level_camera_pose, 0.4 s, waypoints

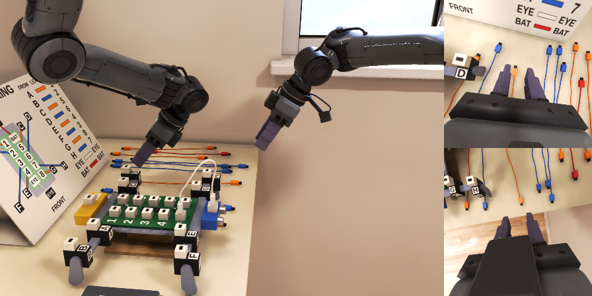R 96 378 955, -50 87 7, 13 0 99, 34. L -203 434 983, -62 78 4, 7 1 100, 30. Base. Camera 504, 0 38 92, 100 0 0
R524594489450587507513500599034 L449609496438578504507501600030 B500500500

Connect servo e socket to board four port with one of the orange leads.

R524597490450587507512500599035 L449611495415553505506500600030
